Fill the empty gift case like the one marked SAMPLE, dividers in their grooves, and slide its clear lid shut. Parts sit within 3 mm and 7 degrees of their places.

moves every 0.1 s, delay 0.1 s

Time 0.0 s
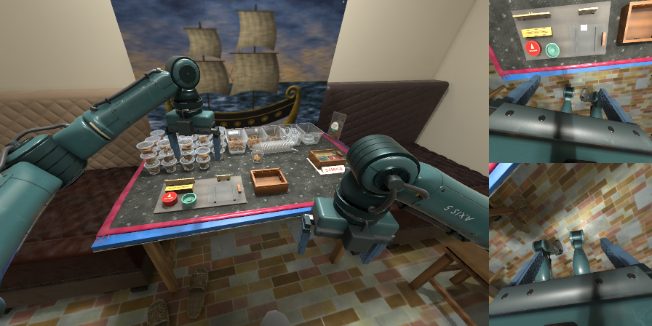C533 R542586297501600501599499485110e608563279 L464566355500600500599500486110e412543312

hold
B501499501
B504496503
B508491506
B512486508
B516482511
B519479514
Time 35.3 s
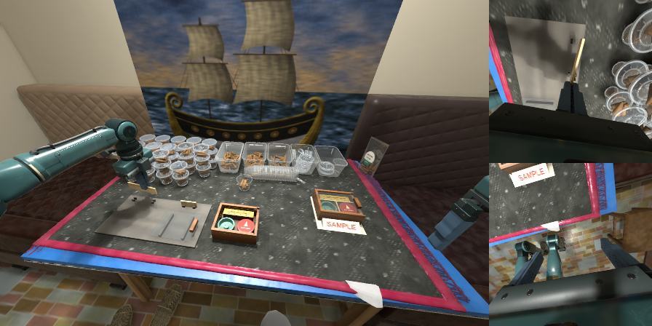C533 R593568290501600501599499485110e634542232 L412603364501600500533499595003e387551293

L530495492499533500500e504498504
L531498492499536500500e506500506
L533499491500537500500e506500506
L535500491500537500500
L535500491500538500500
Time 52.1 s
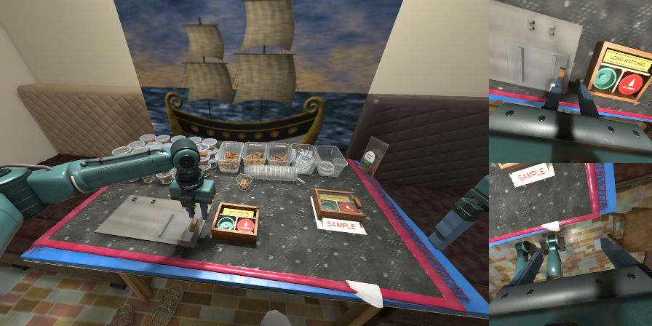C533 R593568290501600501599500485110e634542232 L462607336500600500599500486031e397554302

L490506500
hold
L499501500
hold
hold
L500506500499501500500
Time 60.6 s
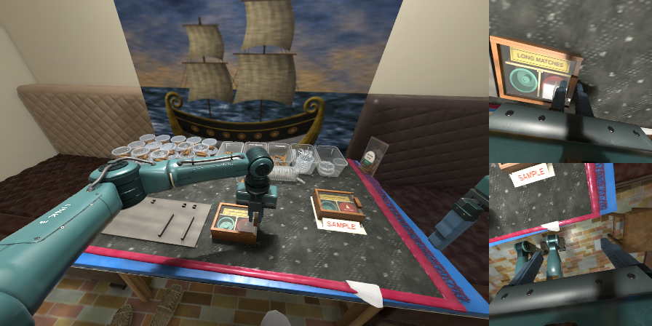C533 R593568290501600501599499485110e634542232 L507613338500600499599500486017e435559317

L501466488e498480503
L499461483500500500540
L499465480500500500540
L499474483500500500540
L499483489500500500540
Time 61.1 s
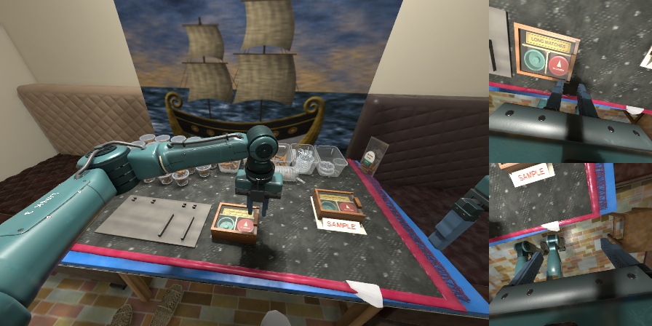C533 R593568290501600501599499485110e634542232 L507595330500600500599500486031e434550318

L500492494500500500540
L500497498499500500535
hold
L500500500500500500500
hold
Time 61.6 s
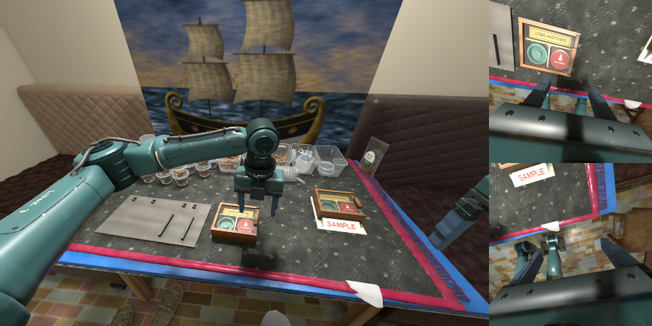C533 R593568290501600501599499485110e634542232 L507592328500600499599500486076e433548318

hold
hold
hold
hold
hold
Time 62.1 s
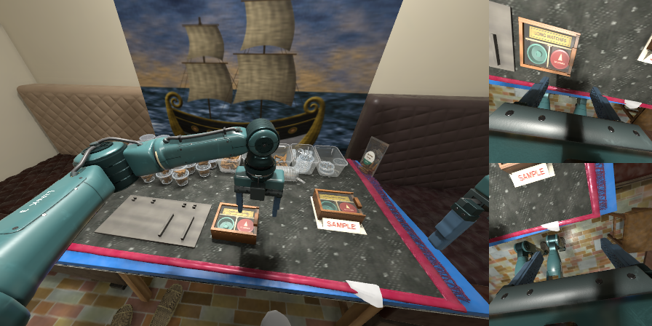C533 R593568290501600501599499485110e634542232 L507592328500600499599500486080e433548318

hold
hold
hold
hold
hold
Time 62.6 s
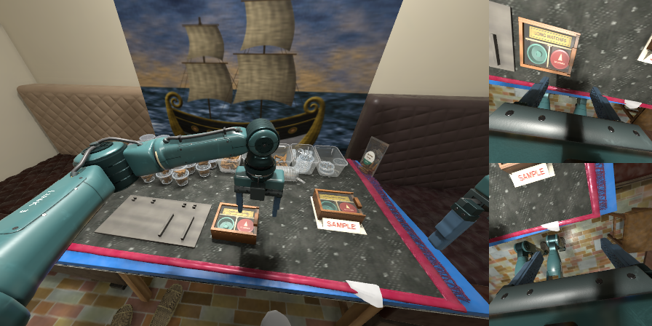C533 R593568290501600501599499485110e634542232 L507592328500600499599500486080e433548318

done
